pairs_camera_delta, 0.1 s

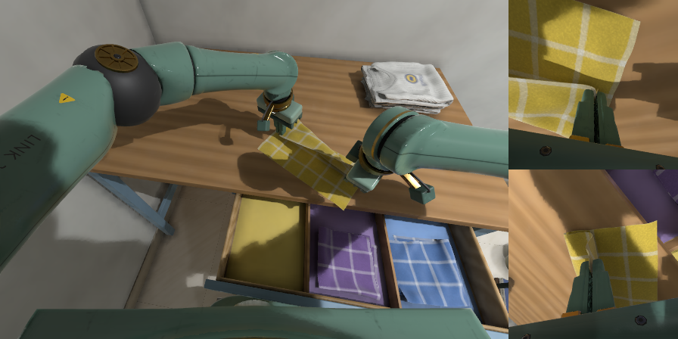R 245 5 478, 22 21 95, -60 80 -4, 2. L 80 -119 614, 17 39 90, -76 -54 37, 2. Base. Head 0 57. Camera 1274, 0 -54 -84

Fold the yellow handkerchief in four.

R: position x=-2 y=+5 z=+1 rotation rx=+0.0 ry=+0.1 rz=+0.0 grip=-2 | L: position x=-2 y=+3 z=-2 rotation rx=-0.5 ry=-0.9 rz=+0.7 grip=-2 | base forward=+0 left=+0 turn_left=+0.0
